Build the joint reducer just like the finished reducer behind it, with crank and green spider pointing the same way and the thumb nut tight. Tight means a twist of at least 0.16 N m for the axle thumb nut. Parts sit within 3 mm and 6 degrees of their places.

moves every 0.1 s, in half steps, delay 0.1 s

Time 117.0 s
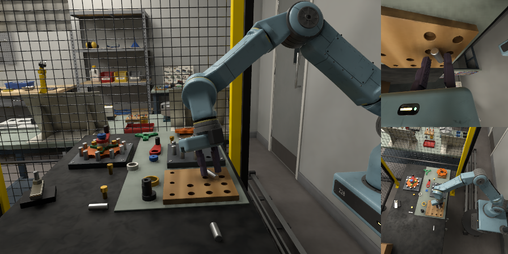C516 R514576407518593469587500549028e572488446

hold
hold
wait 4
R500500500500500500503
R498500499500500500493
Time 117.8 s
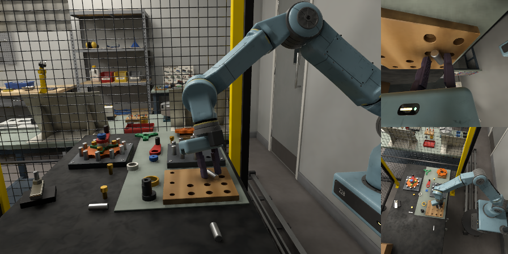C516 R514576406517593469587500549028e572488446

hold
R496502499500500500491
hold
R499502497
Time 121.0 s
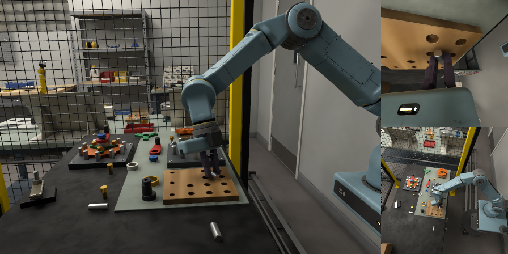C516 R513577406517593469587500549013e572489445

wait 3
R500498500
R500496500
R500492500
R500488500
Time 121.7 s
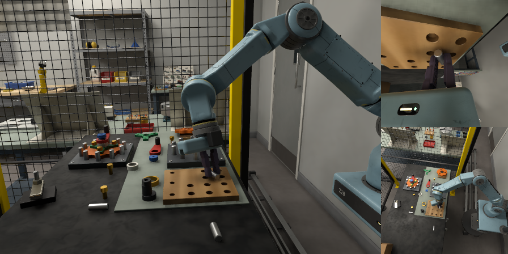C516 R514576406517593469587500549012e572488445

R498486499
R498488499
R500492500
R500494500
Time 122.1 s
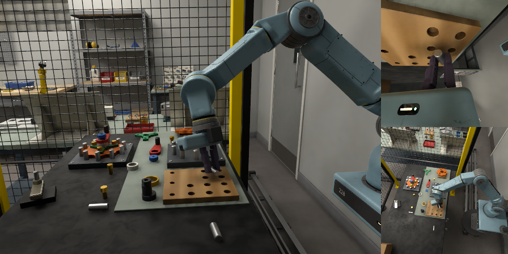C516 R513574406517593469587500549012e573488445

R500496500
hold
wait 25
R500498500
R502494501
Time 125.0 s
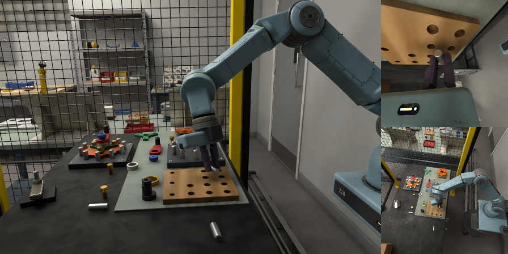C516 R513573406517593469587500549012e573487445

R502488501
R502484501
R499480502503500503500
R500480506507498504500
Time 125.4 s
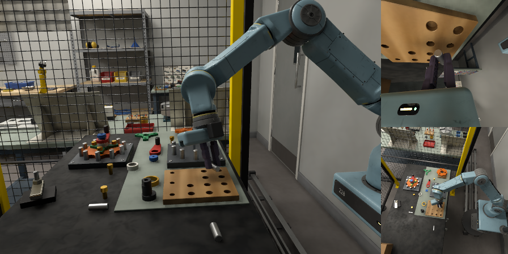C516 R514570406517593469587500549012e575486445

R504482512510496508500
R504488518513496513500
R507492523516496516500
R509494524518494517500
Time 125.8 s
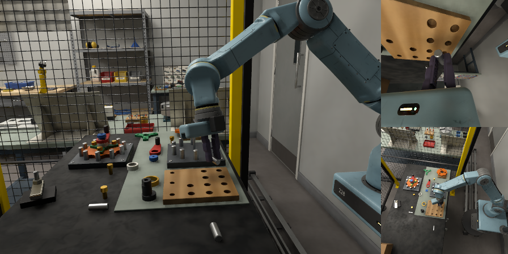C516 R514567409511597477586503551012e580481443

R509494524518494515500
R508494526519494517500
R508494526519494517500
R508494526519494517500
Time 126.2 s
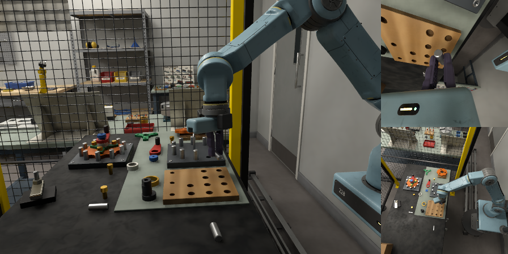C516 R516566415499600491583506555012e586475440

R508492526521494518500
R508492526519494517500
R508492526519494517500
R505494527519494517500
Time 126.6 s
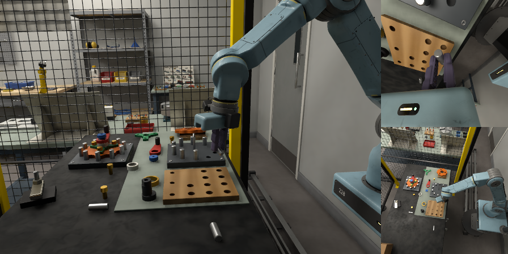C516 R518564421486599505580508560012e593470436

R505496527519494517500
R505496527519494517500
R505496529519494519500
R504496527521494518500
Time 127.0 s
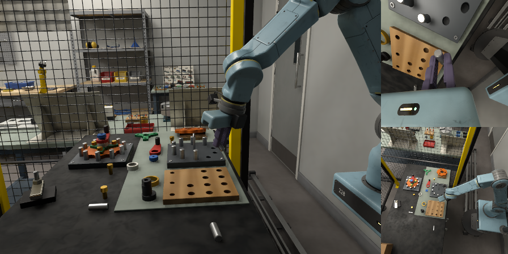C516 R519563426473595518576509565012e598467432

R503498528521494518500
R502500530519494517500
R502500530519494517500
R500500530519494517500
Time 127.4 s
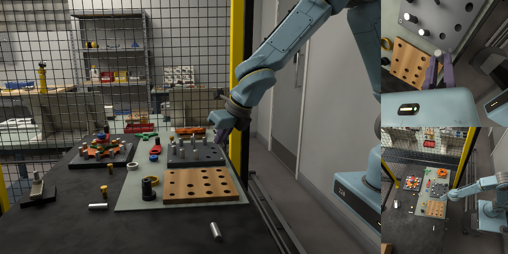C516 R519563433460586530571509569012e601466427

R498500529519494517500
R498500531519494517500
R498502531519494517500
R498504531521494520500e493506472
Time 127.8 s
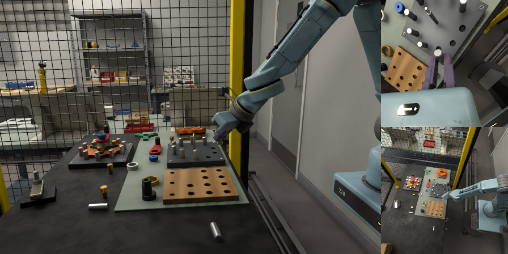C516 R519563440448575540567508574012e602466422

R497504533521494520500e488508479
R495504532519494517500e484508492
R495504534519494517500e478510501
R493504533519494517500
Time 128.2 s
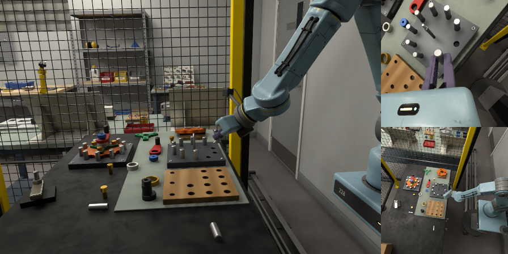C516 R518564447437561547563505578012e599467419

R493504532519494519500
R493506532519494517500
R495506528518494515500
R496510524514494513500
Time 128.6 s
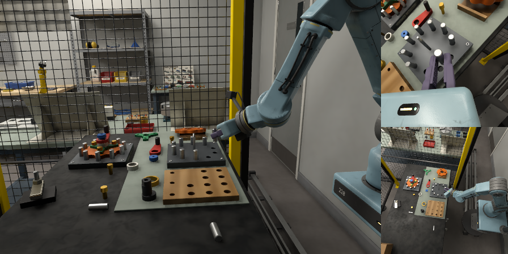C516 R517565454428546552559502581012e592471420

R497514516511496510500
R499520510508498507500
R501520504
R501518503
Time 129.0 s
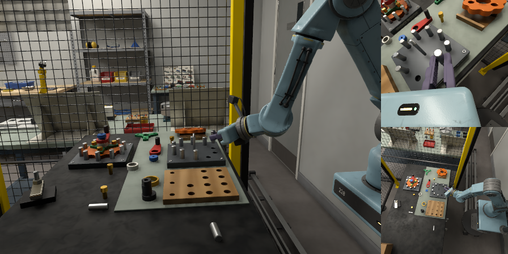C516 R517569457423537553557500582012e586475420

R500514500
R500508500
R500502500
hold
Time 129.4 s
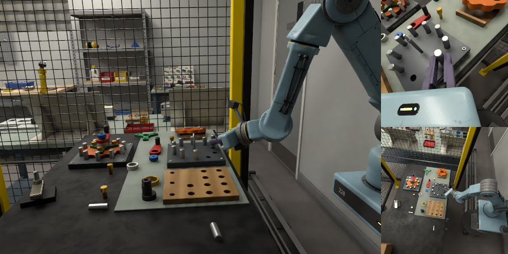C516 R517571457423537553557500582012e584477420

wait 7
R499502502
R499504502
R499506502
R500506500
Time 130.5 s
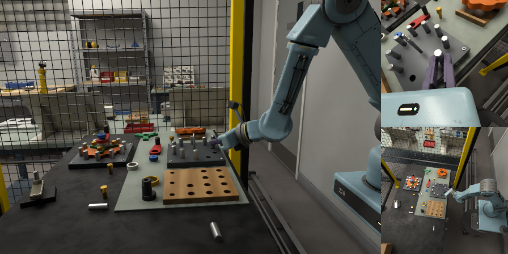C516 R517572457423537553557500582012e584477420

R500504500
R500504500
R500506500
R500506500
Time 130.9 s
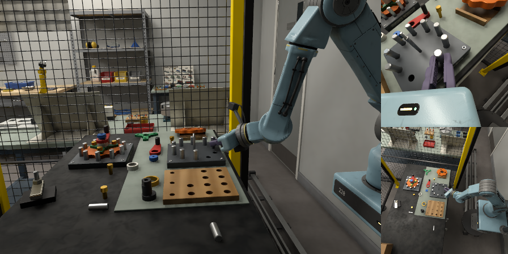C516 R517573457423537553557500582012e582478420

R500504500
R500504500
R500504500
hold
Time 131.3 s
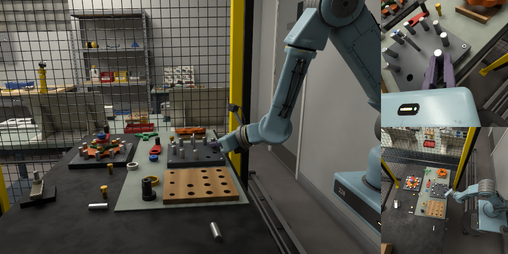C516 R516574457423537553557500582012e582479419

hold
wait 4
R500500500500500500514
R500500500500500500508
hold
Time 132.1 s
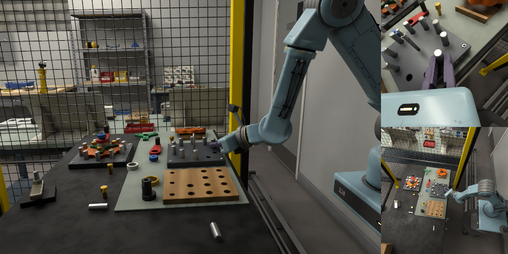C516 R517574457423537553557500582015e582479419

hold
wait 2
R502498501
R506494500
R510484497
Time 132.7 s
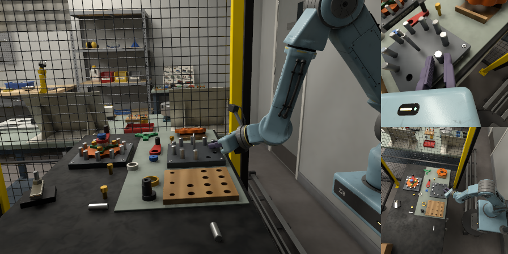C516 R517574457423537553557500582020e582478420

R510474491
R511470481494502498500
R510472470489504494504
R507478456485508488500
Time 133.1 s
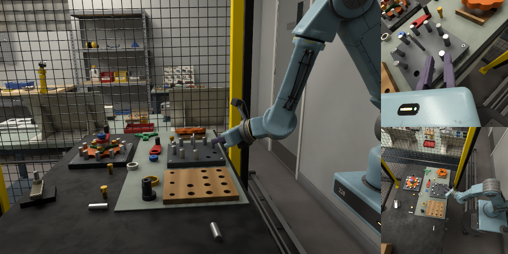C516 R519568453425540552558502582022e590473419

R502486446479512487500
R499488441475512485500
R500486439474512483500
R499486436474512483500e530484498
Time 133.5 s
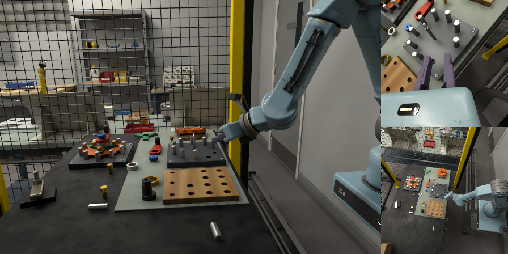C516 R520565441435557550565508575024e598468416

R499490434474512485500e519490513
R501490437474512485503e512492515
R501488437474512483500
R502490433472512482497
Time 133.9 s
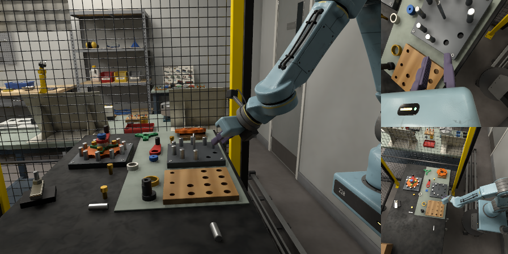C516 R519562426446573543573514567027e602466418

R504492434472514482500
R503494436472514482500
R502496433472512482500
R498500432474512483500
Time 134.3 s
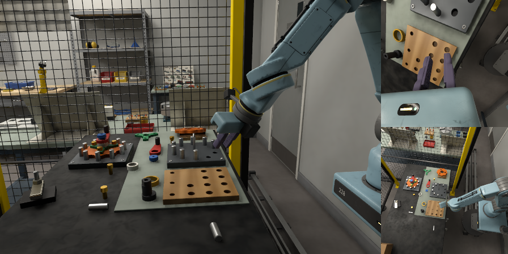C516 R520561412460586531580516557024e600467420

R496504433474512483500
R493510434472512482500
R492510436472514484500
R491512433474514485500
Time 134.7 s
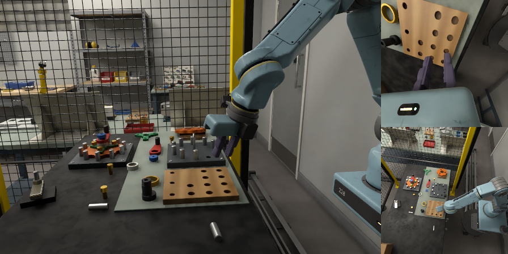C516 R519562397474595516587516546024e594470420

R489514433474512483500
R489516435474512483500
R491516435472512484504
R491516435472512484500
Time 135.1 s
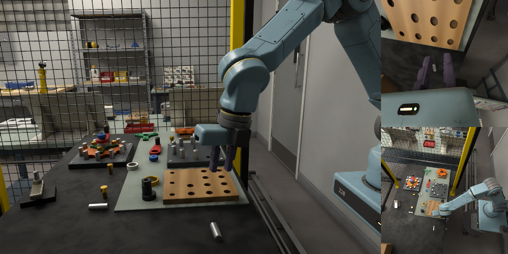C516 R517565383487599498593513535025e585476421

R491516435474512483500
R489518433474512483497
R487518432472512484500
R489516435474512485500
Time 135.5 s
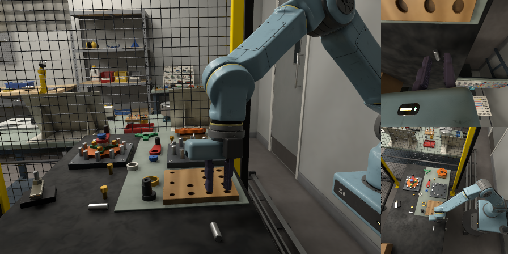C516 R514569368499598479597506524025e576484420

R488518437475512485500
R492528451481510487500
R493538470488506492500
R496540486492502497500
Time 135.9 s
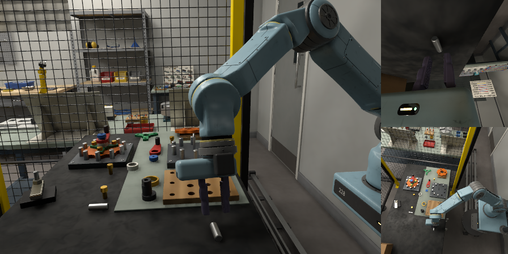C516 R512575358506594466599500517025e568492420

R499534496
R500526500
R500516500
R501508498
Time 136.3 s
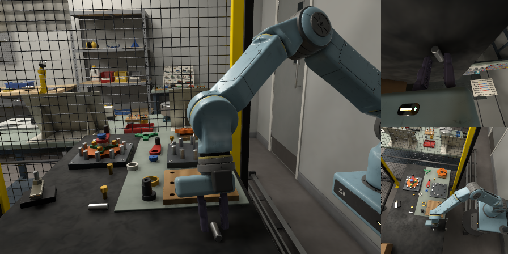C516 R512580357506593465599500517025e566495420

hold
hold
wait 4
R500500500500500500503
R500502500
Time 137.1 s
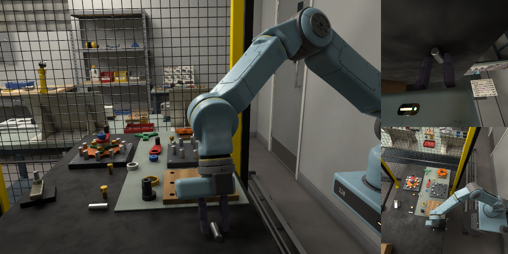C516 R512581357506593465599500517028e566495420

R498502499500500500492
R496502499
R496502499500500500493
R498504499
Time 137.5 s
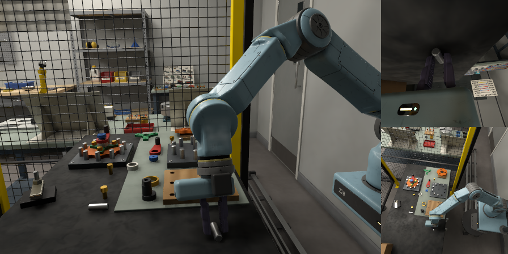C516 R512581357506593465599500517018e566495419

R498504499
R498504499
hold
hold
